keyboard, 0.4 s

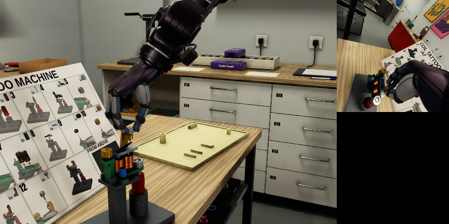R -70 206 640, 0 100 0, -96 0 -27, 8, tips 12 28 104, 20 48 105, 5 50 105, -8 34 48, -18 34 43. Base. Camera 402, 0 27 96, 100 0 0

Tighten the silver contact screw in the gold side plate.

> d1 r1 e23 x8 ring 0 1 -1 little 0 1 -1
